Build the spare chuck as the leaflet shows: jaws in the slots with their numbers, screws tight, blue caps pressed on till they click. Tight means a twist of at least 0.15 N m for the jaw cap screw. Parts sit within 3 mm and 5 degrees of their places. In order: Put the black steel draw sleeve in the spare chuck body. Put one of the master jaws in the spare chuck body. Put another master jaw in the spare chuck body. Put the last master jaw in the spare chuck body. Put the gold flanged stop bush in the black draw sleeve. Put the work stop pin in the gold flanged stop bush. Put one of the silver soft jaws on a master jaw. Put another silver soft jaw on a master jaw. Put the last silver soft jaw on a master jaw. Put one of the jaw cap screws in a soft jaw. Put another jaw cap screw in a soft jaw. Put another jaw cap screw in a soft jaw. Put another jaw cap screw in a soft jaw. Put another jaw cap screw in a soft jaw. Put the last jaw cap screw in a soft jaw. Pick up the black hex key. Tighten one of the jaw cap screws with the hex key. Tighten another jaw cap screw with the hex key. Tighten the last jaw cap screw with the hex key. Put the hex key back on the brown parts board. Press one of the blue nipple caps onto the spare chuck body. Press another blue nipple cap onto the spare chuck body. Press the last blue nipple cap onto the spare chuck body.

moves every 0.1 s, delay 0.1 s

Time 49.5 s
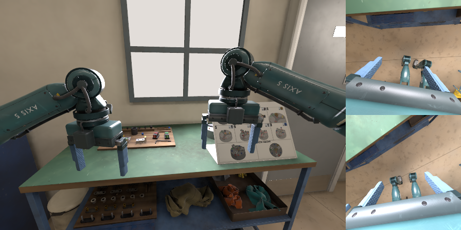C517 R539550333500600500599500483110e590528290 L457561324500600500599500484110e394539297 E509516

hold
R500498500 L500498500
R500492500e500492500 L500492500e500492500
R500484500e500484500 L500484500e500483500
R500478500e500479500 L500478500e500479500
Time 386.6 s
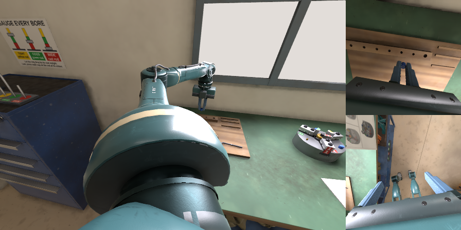C534 R615543228500600500517500401110e591521165 L548601409499600500595501468013e489545362 E580534

L551493472500503500500
L551493472500503500500
L551493472500503500500e539513497
L551493472499503500500
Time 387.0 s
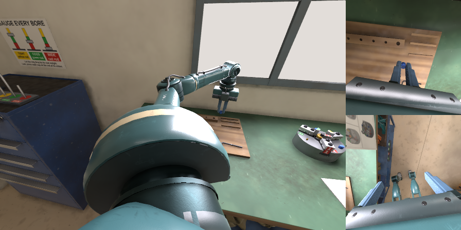C534 R615543228500600500517500401110e591521165 L570598396499600500593501464013e505553361 E580534

L551492472500503500500
L550493472500503500500
L548493473500503500500
L544494476500503500500
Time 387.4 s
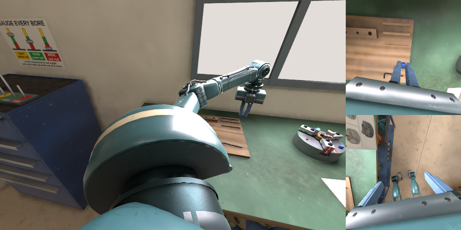C534 R615543228500600500517500401110e591521165 L592594384499600500592501460013e525555356 E580534

L532495483
L520497489500501499500
L509499495500501499500
hold
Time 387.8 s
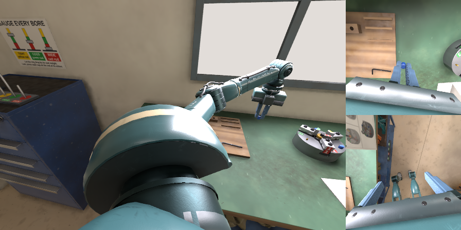C534 R615543228500600500517500401110e591521165 L602593378499600500591501458013e534554352 E580534

hold
B501500500
B504497501
B509493504
B514488506
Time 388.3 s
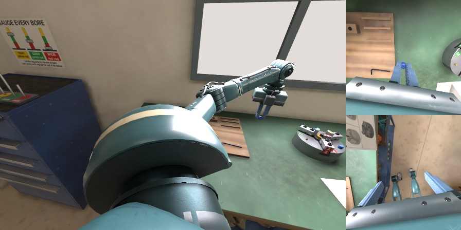C534 R615543228500600500517500401110e591521165 L602593378499600500591500458013e534554352 E580534

B520483508
B526478511
B531474513
B535471515
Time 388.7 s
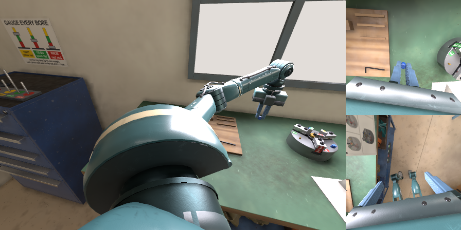C534 R615543228500600500517500401110e591521165 L602593378499600500591500458013e534554352 E580534

B539469516
B541467517
B543466518
B544465518
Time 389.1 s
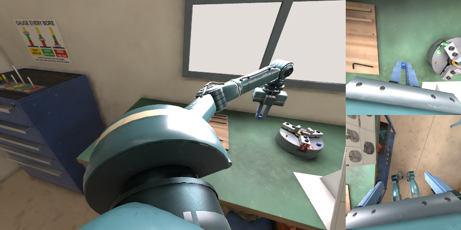C534 R615543228500600500517500401110e591521165 L602593378499600500591501458013e534554352 E580534

B544464518
B543465518
B542466518
B539468516
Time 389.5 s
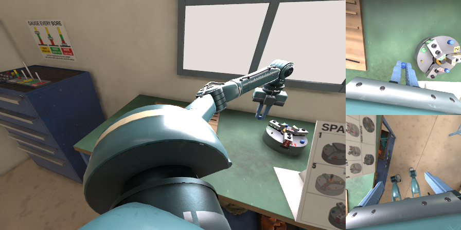C534 R615543228500600500517500401110e591521165 L602593378499600500591501458013e534554352 E580534

B535471515
B531475513
B527478511
B522482509
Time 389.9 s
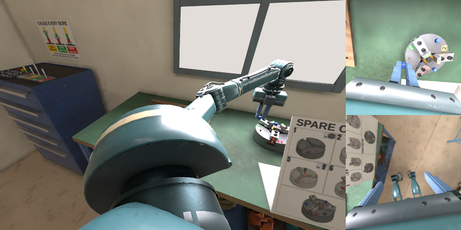C534 R615543228500600500517500401110e591521165 L602593378499600500591501458013e534554352 E580534

B516487507
B510492504
B505496502
hold
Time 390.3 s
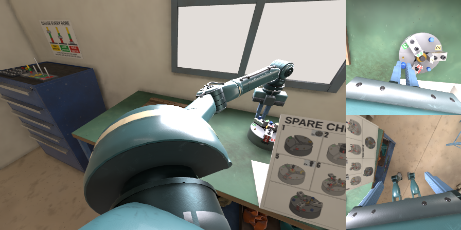C534 R615543228500600500517500401110e591521165 L602593378499600500591501458013e534554352 E580534

hold
L500504499
L500510498
L500518498
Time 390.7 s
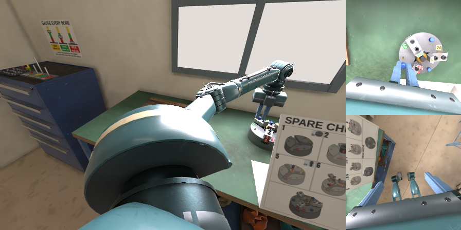C534 R615543228500600500517500401110e591521165 L602595378499600500591501458013e534555352 E580534

L499523498
L499519498
L500510499
L500504500
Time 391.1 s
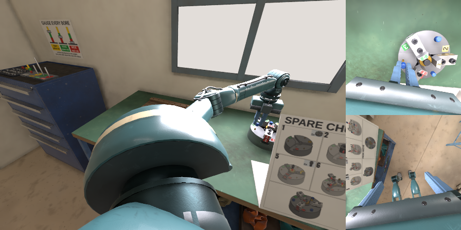C534 R615543228500600500517500401110e591521165 L602602377499600500591501458013e532559352 E580534

L500502500
hold
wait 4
L500502500
L499504501
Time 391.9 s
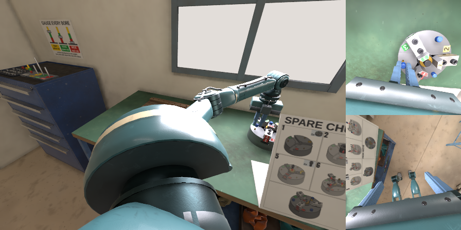C534 R615543228500600500517500401110e591521165 L602603377499600500591501458013e532559352 E580534

L499506501
L499507501
L500508500
L500508500
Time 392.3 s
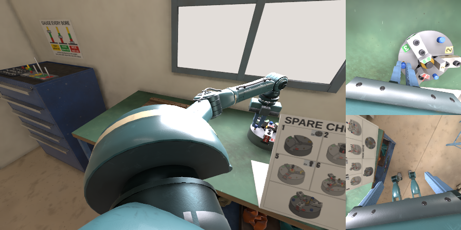C534 R615543228500600500517500401110e591521165 L601606378499600500591501458013e532560352 E580534

L500509500
L500509500
hold
hold
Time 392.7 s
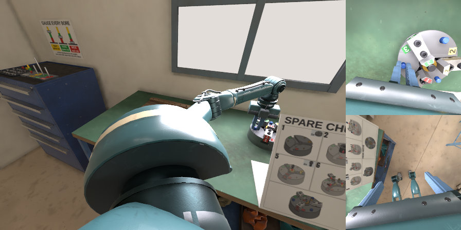C534 R615543228500600500517500401110e591521166 L602608378500600500591500458013e532561352 E580534

L499505500499499501500
hold
hold
L500502500
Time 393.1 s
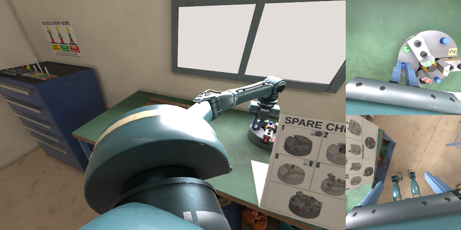C534 R615543228500600500517500401110e591521166 L602608378499600500591500458013e532561352 E580534

L500499500
hold
hold
hold
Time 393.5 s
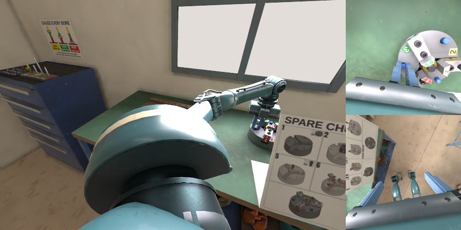C534 R615543228500600500517500401110e591521165 L602608378499600499591501458013e532561351 E580534

hold
L500499500500500500515
L500499500500500500511
hold
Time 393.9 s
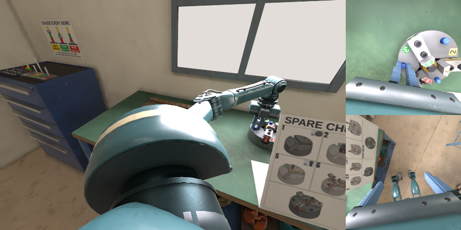C534 R615543228500600500517500401110e591521165 L602608378499600500591501459023e532561351 E580534

hold
L500499500
L500492500
L499482499
L497468497499497501500
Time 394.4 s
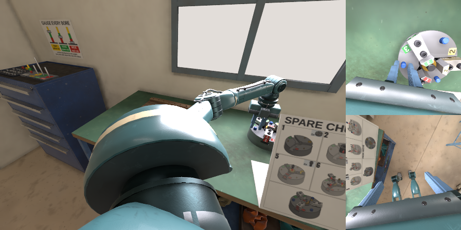C534 R615543228500600500517500401110e591521165 L602605378499600500591501458024e532559352 E580534

L493458493497492504500
L486464484492483508500
L479477475487474512500e499485503
L475484469483467513500e487479510
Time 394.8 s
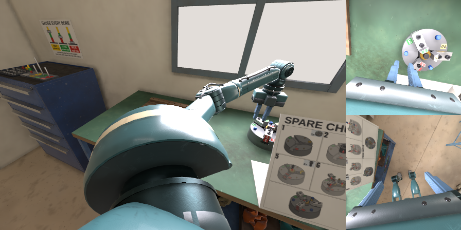C534 R615543228500600500517500401110e591521165 L597590372491599490597506476024e533553352 E580534

L473486465479463512500e475483514
L473486462476461510500e463490516
L475486462474460507500e452497517
L477485462473460503500
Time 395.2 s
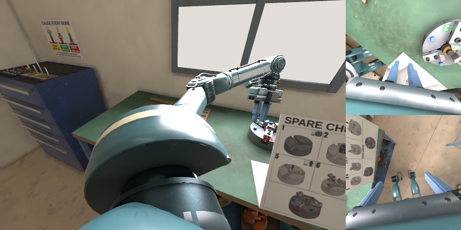C534 R615543228500600500517500401110e591521165 L586583357491589455594523526024e517548359 E580534

L478483463472460499500
L479482465473460495500
L480482467474460491500
L483483471477463489500
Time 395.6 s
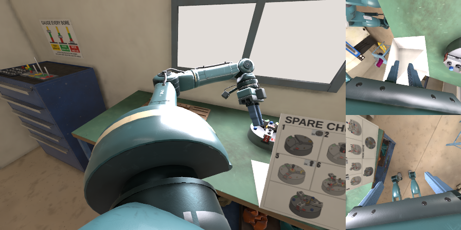C534 R615542228500600500517500401110e591520165 L577576342529565430567538563024e482541361 E580534

L486486478483469489500
L488489484486473489500
L489490486488475488500
L488490485490475488500
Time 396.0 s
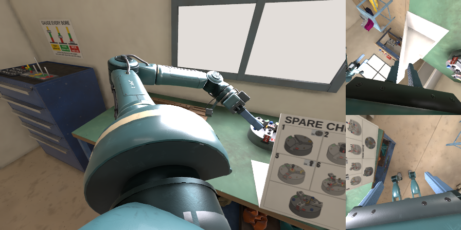C534 R615542228500600500517500401110e591520166 L570570333569540440541547578024e457533350 E580534

L488491486491478488500
L492498492495487492500
L497504497498495497500e491515493
Le497510498
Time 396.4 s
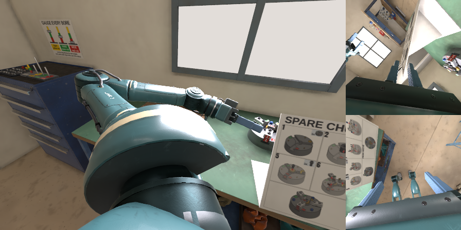C534 R615542228500600500517500401110e591520165 L567568328587523457527550583024e445543342 E580534

hold
L500501500
hold
hold
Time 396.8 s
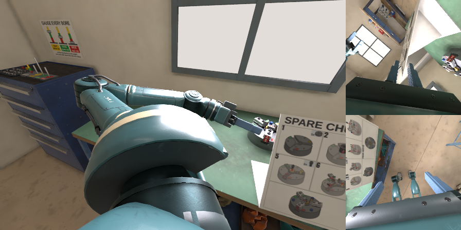C534 R615543228500600500517500401110e591521165 L567569328588523458527550582024e444544342 E580534

hold
hold
Re500501500 L506505498e505507504
L513510495e511513509
L521515492e520515515
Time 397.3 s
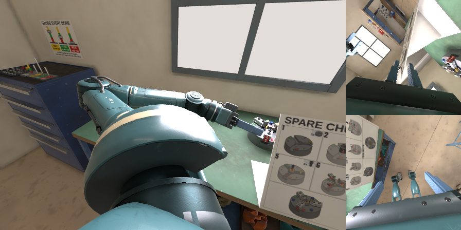C534 R615543228500600500517500401110e591521165 L571572326587523458527550582024e447547344 E580534

L526518490500501500500e525517518
L528516489e527516518
L526510488e528507517
L522506489e524502514
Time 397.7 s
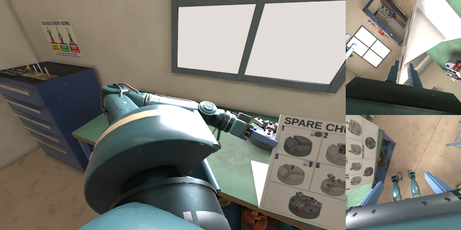C534 R615543228500600500517500401110e591521165 L581577322587523457528550582024e459552352 E580534

L517505492e519501510
L509503496e511497506
Le503497502
hold
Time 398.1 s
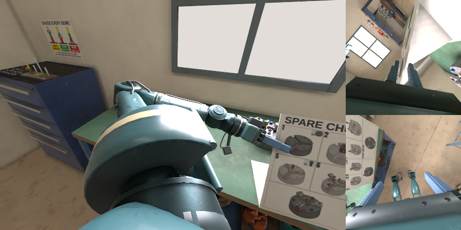C534 R615543228500600500517500401110e591521165 L586579320587523457527550582024e464552355 E580534

hold
L500500500500500500476
hold
hold
hold
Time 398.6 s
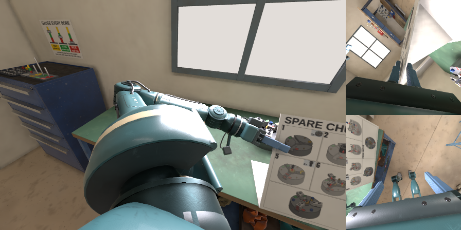C534 R615543228500600500517500401110e591521165 L586579320587523457527550582009e464552354 E580534

hold
hold
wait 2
L499500501
L496500506500501500500
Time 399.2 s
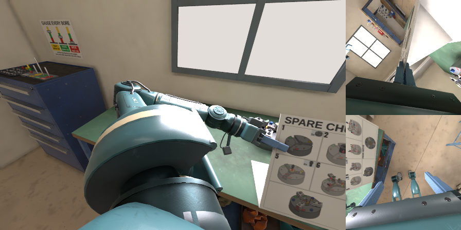C534 R615543228500600500517500401110e591521165 L585579320587523457527550582003e464552354 E580534

L491500512500502500500
L486500518501503499500
L482500522501503499500
L481500524501503499500
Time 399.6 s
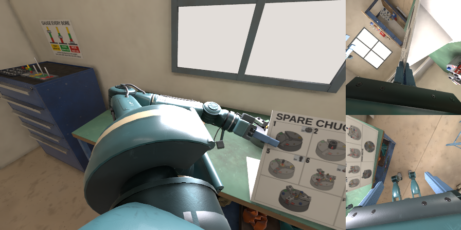C534 R615543228500600500517500401110e591521165 L579579328584523451532550580003e458555351 E580534

L481500524501503499500
L485500520501502499500
L489500515501502499500
L494500508
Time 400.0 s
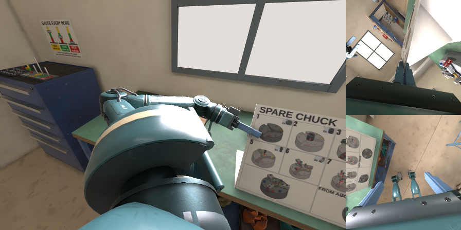C534 R615543228500600500517500401110e591521165 L573579336582523448535550579003e454557348 E580534

hold
hold
L501500500500500500527
Le499504499
hold
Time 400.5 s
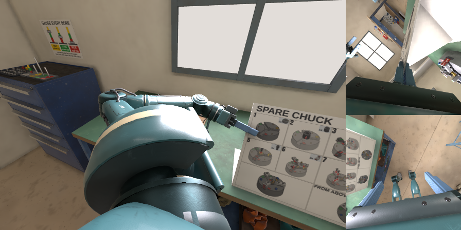C534 R615543228500600500517500401110e591521165 L573579336582523448535551579011e454558348 E580534

hold
hold
hold
L499500501
L493498504
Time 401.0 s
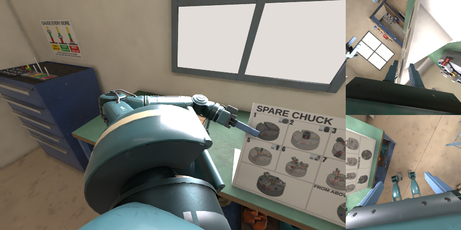C534 R615543228500600500517500401110e591521165 L572579336582523448535550579030e454558348 E580534

L485495509e488507490
L473489517e482513483
L465483522
L469482519
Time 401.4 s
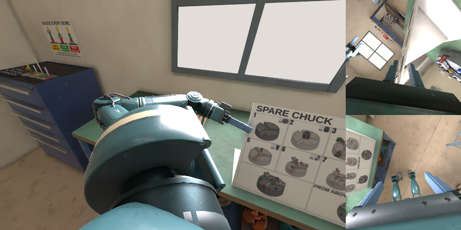C534 R615543228500600500517500401110e591521165 L562574343583523449535550579030e447562341 E580534

L478484513
L488489507
L494494503
hold
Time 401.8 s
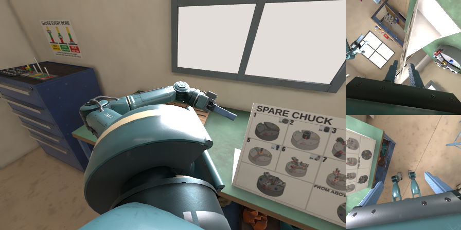C534 R615543228500600500517500401110e591521165 L555569347582523448535550579030e444561339 E580534

L500500501
hold
L500500500
hold
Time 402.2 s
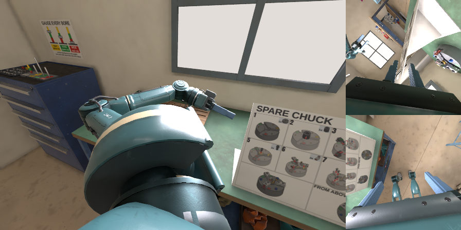C534 R615543228500600500517500401110e591521165 L555569347582523448535550579030e444561339 E580534

hold
hold
hold
hold
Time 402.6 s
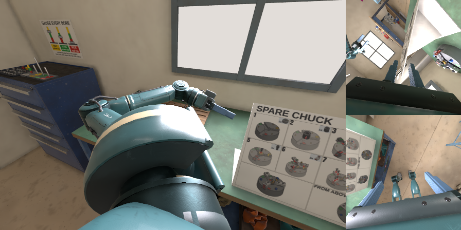C534 R615543228500600500517500401110e591521165 L555569347582523448535550579030e444561339 E580534

hold
hold
hold
hold
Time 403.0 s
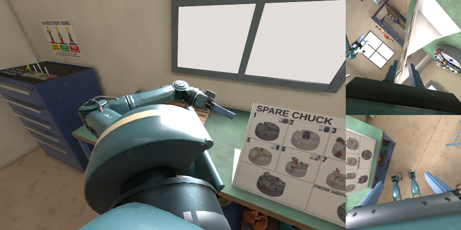C534 R615543228500600500517500401110e591521165 L555569347582523448535550579030e444561339 E580534

done
